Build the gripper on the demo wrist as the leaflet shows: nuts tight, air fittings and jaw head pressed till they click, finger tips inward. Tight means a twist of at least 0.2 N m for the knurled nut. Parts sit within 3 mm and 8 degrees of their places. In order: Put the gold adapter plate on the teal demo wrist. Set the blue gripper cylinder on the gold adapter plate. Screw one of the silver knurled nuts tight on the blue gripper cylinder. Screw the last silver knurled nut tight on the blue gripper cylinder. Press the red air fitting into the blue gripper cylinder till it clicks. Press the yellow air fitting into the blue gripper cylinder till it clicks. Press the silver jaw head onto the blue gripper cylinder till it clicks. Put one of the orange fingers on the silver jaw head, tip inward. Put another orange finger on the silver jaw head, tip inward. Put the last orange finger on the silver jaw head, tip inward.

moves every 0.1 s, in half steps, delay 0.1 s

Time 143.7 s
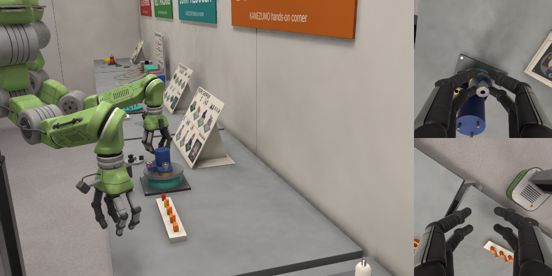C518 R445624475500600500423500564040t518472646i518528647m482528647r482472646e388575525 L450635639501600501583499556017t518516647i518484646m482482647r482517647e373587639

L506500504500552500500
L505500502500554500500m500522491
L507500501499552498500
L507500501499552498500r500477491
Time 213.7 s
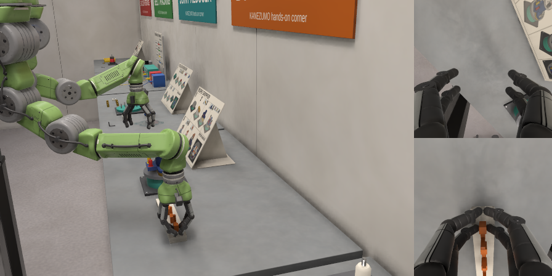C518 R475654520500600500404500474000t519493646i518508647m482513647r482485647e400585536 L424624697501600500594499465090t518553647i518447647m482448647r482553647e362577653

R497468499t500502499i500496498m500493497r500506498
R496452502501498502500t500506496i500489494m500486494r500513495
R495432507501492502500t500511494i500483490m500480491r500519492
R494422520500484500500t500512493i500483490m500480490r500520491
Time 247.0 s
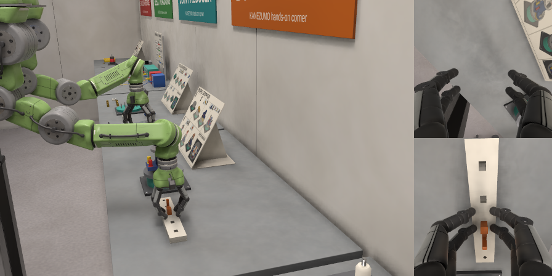C518 R469654547500600500403500474024t518480646i518520647m482521647r482480646e392581544 L423624697501600500594499465090t518553647i518447647m482448647r482553647e362577653

Rt500502500i500497499m500496499r500502500
Rt500504500i500494499m500494499r500505500
Rt500504500i500495500
Rt500504500i500496500m500495500r500505500
Rt500504500i500496500m500496500r500505500
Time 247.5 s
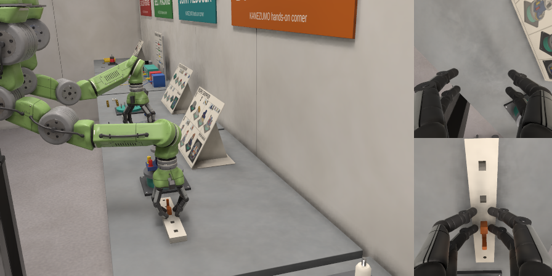C518 R469654547500600500403500474016t518483646i518516646m482516646r482484647e392581544 L424624697501600500594499465090t518553647i518447647m482448647r482553647e362577653

Rt500504500i500495500m500496500r500505500
Rt500504500m500501500r500505500
Rt500504501i500496501m500501500r500500499
Rt500504500i500495500r500499499
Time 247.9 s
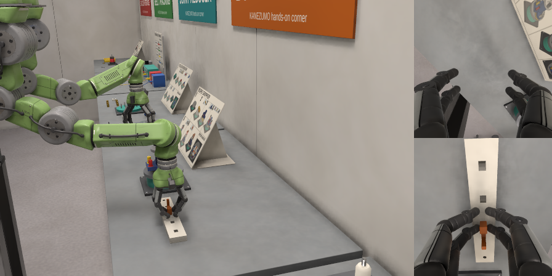C518 R469654547500600500403500474007t519488646i518511646m482514647r482487647e392581544 L423624697501600500594499465090t518553647i518447647m482448647r482553647e362577653

Rt500505500i500495500m500499500
Rt500505500i500495500
Rt500502499i500496498m500495498r500505499
Rt500506496i500489494m500488495r500512496
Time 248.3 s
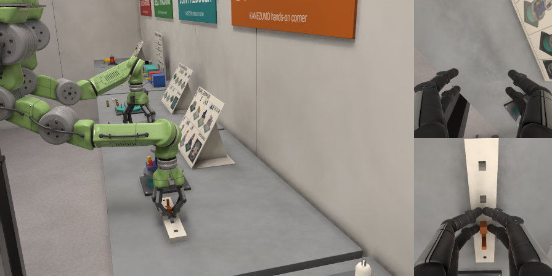C518 R469654547500600500403500474000t519493647i518507647m482515647r482486646e392581544 L424624697501600500594499465090t518553647i518447647m482448647r482553647e362577653

Rt500511494i500483491m500481492r500518493
Rt500513494i500481490m500479491r500520491
R500492500
R500482500t500512494
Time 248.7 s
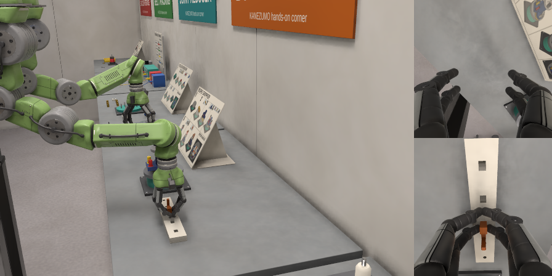C518 R469654547500600500403500474000t519494646i518505646m482513646r482488646e392581544 L424624697501600500594499465090t518553647i518447647m482448647r482553647e362577653

R498470501
R496456502
R493438512500506500500
R490426529500514500500
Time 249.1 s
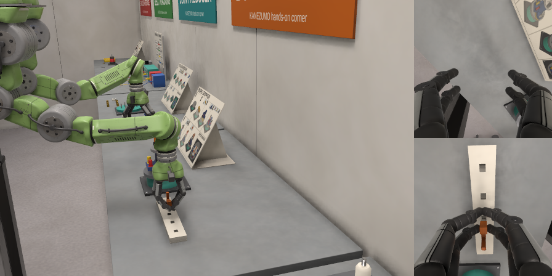C518 R468647547500600500403500474000t519494646i518505646m482513646r482488646e391579544 L424624697500600500594499465090t518553647i518447647m482448647r482553647e362577653

R486430560500520500500
R482440584501522502500
R479446594501522502500
R477446595501520502500
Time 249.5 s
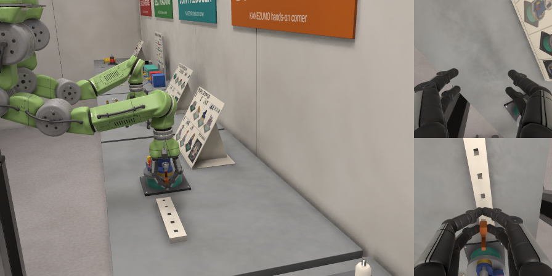C518 R465633561500600500401501488000t519494646i518505646m482513646r482488646e389576547 L423624697500600500594499465090t518553647i518447647m482448647r482553647e362577653

R476444593501520502500
R475442592501522502500
R476442593501522502500
R479444594501520502500
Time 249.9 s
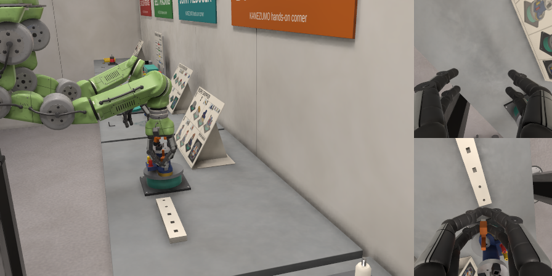C518 R460622580500600500400500503000t519494646i518505646m482513646r482488646e389572551 L424624697500600500594500465090t518553647i518447647m482448647r482553647e362577653

R479442594503520501500
R479444594503520501500
R480456587501520502500
R481476576501518502500
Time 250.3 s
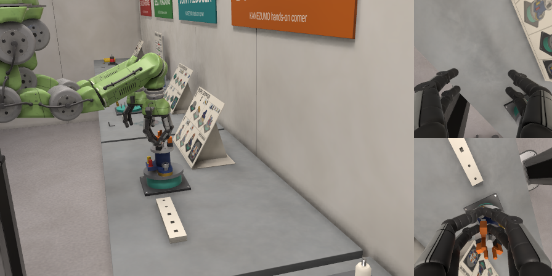C518 R456611600500600500402500518000t519494646i518505646m482513646r482488646e392568558 L424624697500600500594499465090t518553647i518447647m482448647r482553647e362577653

R485504547503514501500
R490526520502508499500
R495524503502504499500
R496510497
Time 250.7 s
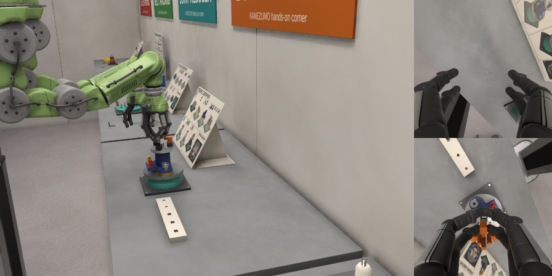C518 R453612609500600500403500526000t519494646i518505646m482513646r482488646e394568563 L423624697501600500594499465090t518553647i518447647m482448647r482553647e362577653

hold
hold
hold
R498512501
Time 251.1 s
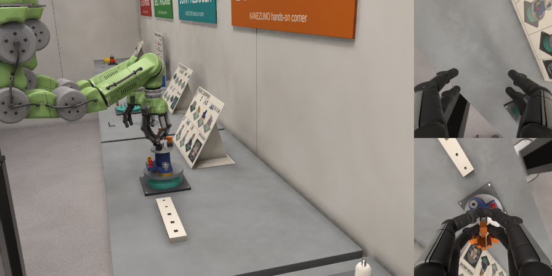C518 R453613609500600501404499526000t519494646i518505646m482513646r482488646e394569563 L423624697501600500594499465090t518553647i518447647m482448647r482553647e362577653

R498524501501498497500
R497520499
hold
hold
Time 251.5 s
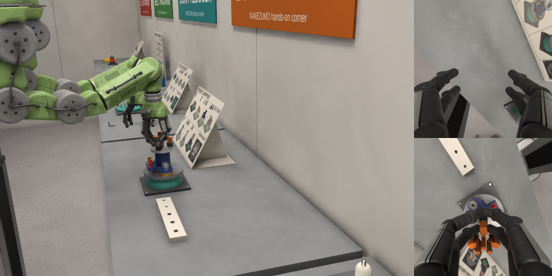C518 R453617609501600501403500526000t519494646i518505646m482513646r482488646e393572563 L424624697501600500594499465090t518553647i518447647m482448647r482553647e362577653

hold
hold
R499504498
R499508498
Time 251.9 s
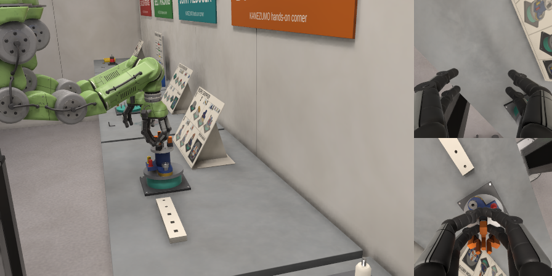C518 R453617609501600501403500526000t519494646i518505646m482513646r482488646e393572563 L423624697501600500594499465090t518553647i518447647m482448647r482553647e362577653

R501510497
R501508497
hold
hold
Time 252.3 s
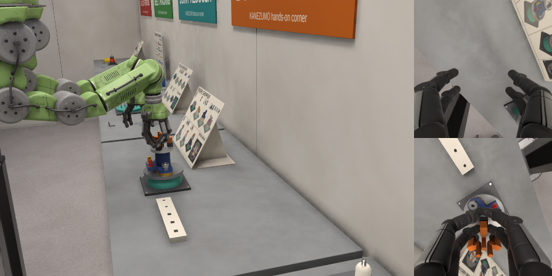C518 R453618609501600501403500526000t519494646i518505646m482513646r482489646e393573563 L423624697501600500594499465090t518553647i518447647m482448647r482553647e362577653

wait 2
Rt500506496i500490494m500486494r500512494
Rt500495500i500504499m500498499r500501499
Rt500487501i500514501m500506501r500492501
Rt500487501i500515501m500507500r500491501
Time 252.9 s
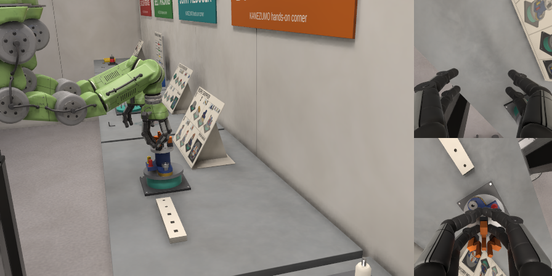C518 R453618609501600502403501526000t519493645i518505645m482514646r482488646e393573563 L423624697501600500594499465090t518553647i518447647m482448647r482553647e362577653

Rm500506500r500491501
Rr500496500
Rm500501500r500499500
R496496497
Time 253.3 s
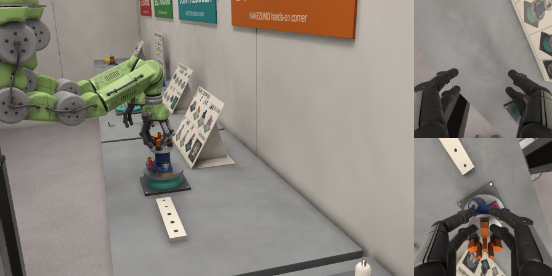C518 R454619609501600501403500526023t518480646i518519646m482520646r482479647e393573563 L424624697500600500594499465090t518553647i518447647m482448647r482553647e362577653

R497478499
R499456498
R503428496
R510416489
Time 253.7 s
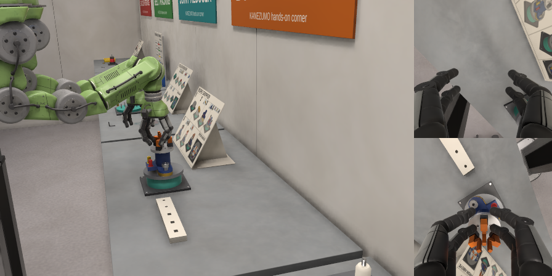C518 R453614609501600501403501526024t518480646i518520646m482521646r482480646e393571563 L423624697501600500594499465090t518553647i518447647m482448647r482553647e362577653

R536446465
R564490439
R576518422
R572524415
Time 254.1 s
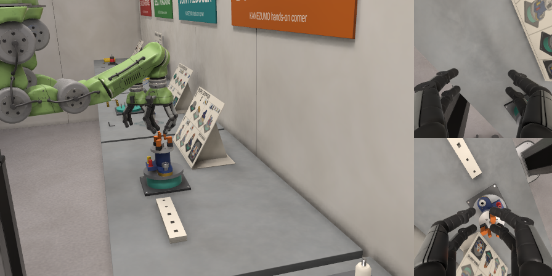C518 R461604603501600501403500526024t518480646i518520646m482521646r482480646e398564563 L423624697501600500594499465090t518553647i518447647m482448647r482553647e362577653

R563528408
R547530402
R514532398
R480530397
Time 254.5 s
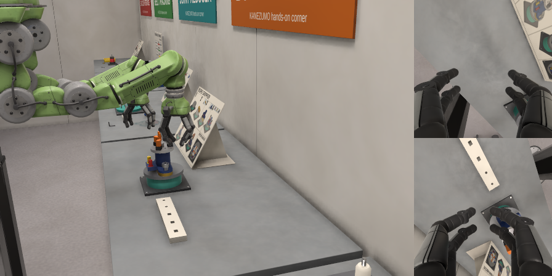C518 R475610585500600502403500526024t518480646i518520646m482521646r482480646e404566557 L424624697501600500594499465090t518553647i518447647m482448647r482553647e362577653

R450528400
R435524409
R428524419e426528471
R430524427e429528476
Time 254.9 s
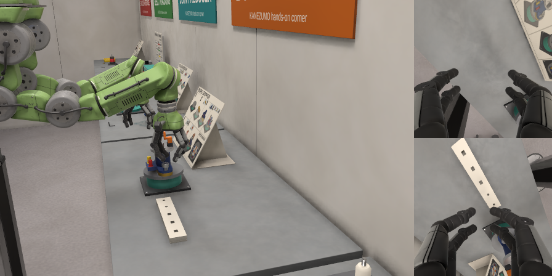C518 R468616564501600502403501526024t518480646i518520646m482521646r482480646e393571548 L423624697501600500594499465090t518553647i518447647m482448647r482553647e362577653

R446532446
R466536465
R482526482
hold
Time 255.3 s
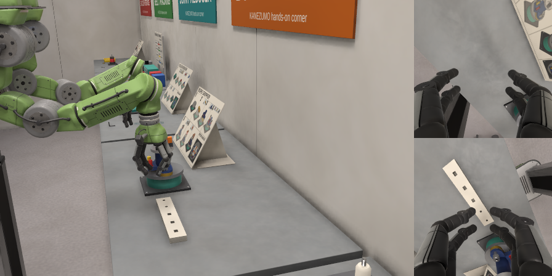C518 R457622552501600502403501526024t518480646i518520646m482521646r482480646e381576545 L423624697501600500594499465090t518553647i518447647m482448647r482553647e362578653

hold
hold
hold
hold
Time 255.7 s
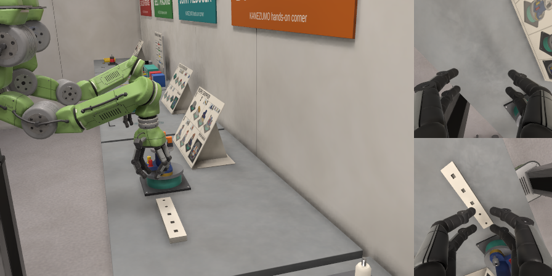C518 R456623552501600501403500526024t518480646i518520646m482521646r482480646e380577544 L424624697500600500594499465090t518553647i518447647m482448647r482553647e362578653

hold
hold
hold
R499500498
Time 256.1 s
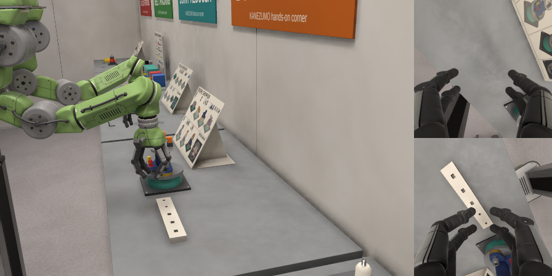C518 R456623552501600501403500526024t518480646i518520646m482521646r482480646e380577544 L423624697501600500594499465090t518553647i518447647m482448647r482553647e362578653

hold
hold
hold
hold
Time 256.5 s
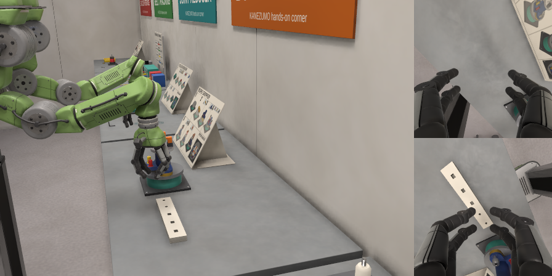C518 R456623552501600501403500526024t518480646i518520646m482521646r482480646e380577544 L424624697501600500594499465090t518553647i518447647m482448647r482553647e362578653

done
